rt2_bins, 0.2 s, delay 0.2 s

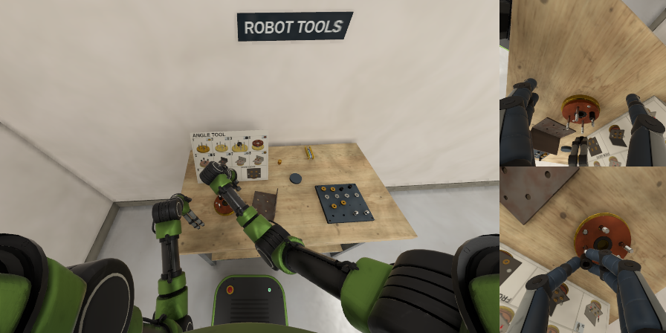R 541 99 96, 0 0 -100, -72 70 0, 6, tips 0 -10 145, 12 13 147, -12 13 146. L 427 263 97, 13 -22 -97, 86 50 0, 126, tips 0 75 145, 12 -74 147, -12 -74 147. Base. Head 0 52. Camera 108 2 846, 62 0 -79, 0 -100 0

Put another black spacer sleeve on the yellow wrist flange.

0 128 128 126 128 128 128 255 128 128 128 128 128 128 128 128 128 128 128 128 128 128 128 0 128 128 128 128 128 128 128 128 128 128 128 128 128 128
